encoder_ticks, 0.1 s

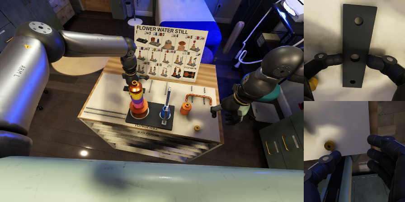R joints 107 65 -113 133 -79 -1 -102, 382 -301 991, 0 0 -100, -21 -98 0, 40, tips 0 -30 144, 23 28 146, 0 28 146, -23 28 147. L joints 92 16 -122 72 -60 11 142, 608 135 872, 1 0 -100, -99 10 -1, 30, tips 0 26 128, 23 -96 135, 0 -22 129, -23 -95 135. Torso joints 802. Base. Head 3 58. Camera 124 2 1515, 53 3 -85, 5 -100 0
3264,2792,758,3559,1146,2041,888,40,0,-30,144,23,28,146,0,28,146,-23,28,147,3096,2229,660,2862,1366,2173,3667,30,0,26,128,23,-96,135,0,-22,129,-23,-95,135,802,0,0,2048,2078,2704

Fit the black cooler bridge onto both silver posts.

3264,2792,759,3559,1146,2041,888,40,0,-30,144,23,28,146,0,28,146,-23,28,146,3096,2225,659,2854,1361,2182,3665,15,0,23,127,23,-97,135,0,-18,128,-23,-97,134,802,0,0,2048,2078,2704
